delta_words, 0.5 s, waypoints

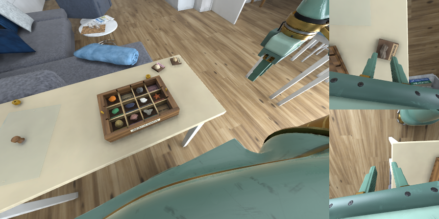R 302 250 280, 0 100 0, -82 0 -57, 35. L -678 363 -104, 0 100 0, 1 0 -100, 31. Base. Camera 1229, 0 86 50, 100 0 0

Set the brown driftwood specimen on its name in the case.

R down 1 L right 1 down 39 tipaway 0 B500500500
